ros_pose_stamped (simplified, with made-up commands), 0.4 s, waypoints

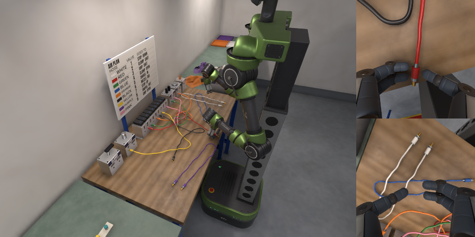R 360 -277 127, -15 -10 -98, -58 82 1, 26, tips 0 -22 129, 12 21 130, -12 21 130. L 189 67 0, -1 -3 -100, -40 -92 4, 24, tips 0 21 129, 12 -20 131, -12 -20 130. Base. Camera -23 1097 969, 34 -71 -62, -91 -41 -3
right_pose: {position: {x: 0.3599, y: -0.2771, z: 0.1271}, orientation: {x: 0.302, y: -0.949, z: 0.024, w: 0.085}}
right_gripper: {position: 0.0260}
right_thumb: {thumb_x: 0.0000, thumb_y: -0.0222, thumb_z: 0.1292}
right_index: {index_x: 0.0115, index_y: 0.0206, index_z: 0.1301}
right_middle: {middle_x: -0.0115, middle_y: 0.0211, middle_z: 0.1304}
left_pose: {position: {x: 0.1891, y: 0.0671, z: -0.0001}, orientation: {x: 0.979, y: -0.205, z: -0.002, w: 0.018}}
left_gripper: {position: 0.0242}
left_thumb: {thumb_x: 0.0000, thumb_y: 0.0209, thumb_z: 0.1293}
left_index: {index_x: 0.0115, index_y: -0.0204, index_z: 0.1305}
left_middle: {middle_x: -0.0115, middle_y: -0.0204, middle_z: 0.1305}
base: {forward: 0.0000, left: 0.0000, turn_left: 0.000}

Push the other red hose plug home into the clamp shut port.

right_pose: {position: {x: 0.3602, y: -0.2768, z: 0.1270}, orientation: {x: 0.302, y: -0.949, z: 0.023, w: 0.083}}
right_thumb: {thumb_x: 0.0000, thumb_y: -0.0227, thumb_z: 0.1290}
right_index: {index_x: 0.0115, index_y: 0.0205, index_z: 0.1302}
right_middle: {middle_x: -0.0115, middle_y: 0.0210, middle_z: 0.1303}
left_pose: {position: {x: 0.1874, y: 0.0683, z: -0.0033}, orientation: {x: 0.978, y: -0.206, z: -0.004, w: 0.015}}
left_gripper: {position: 0.0092}
left_thumb: {thumb_x: 0.0000, thumb_y: 0.0133, thumb_z: 0.1297}
left_index: {index_x: 0.0115, index_y: -0.0117, index_z: 0.1312}
left_middle: {middle_x: -0.0115, middle_y: -0.0118, middle_z: 0.1312}
base: {forward: 0.0001, left: 0.0000, turn_left: 0.000}
